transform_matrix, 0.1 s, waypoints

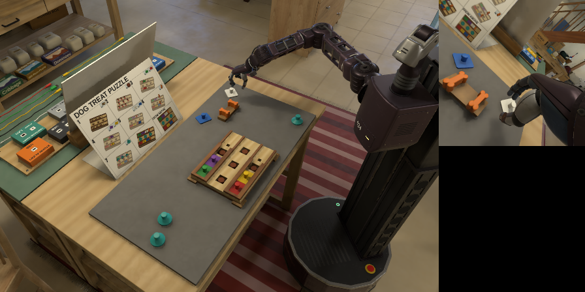R 438 -467 113, 3 2 -100, 77 -64 1, 34, tips 13 16 104, 20 63 106, 5 63 105, -8 34 55, -18 33 50. Base. Camera 783 797 1120, -14 -67 -73, -98 20 0
matrix: 0.639 0.769 0.027 0.438 0.768 -0.640 0.020 -0.467 0.033 0.008 -0.999 0.113; gripper: 0.034; thumb: 0.013 0.016 0.104; index: 0.020 0.063 0.106; middle: 0.005 0.063 0.105; ring: -0.008 0.034 0.055; little: -0.018 0.033 0.050
base: 0.000 0.000 0.000

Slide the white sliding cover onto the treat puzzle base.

matrix: 0.717 0.697 0.019 0.442 0.697 -0.717 0.011 -0.496 0.021 0.006 -1.000 0.106; gripper: 0.035; ring: -0.008 0.034 0.054; little: -0.018 0.033 0.048
base: 0.000 -0.001 0.001
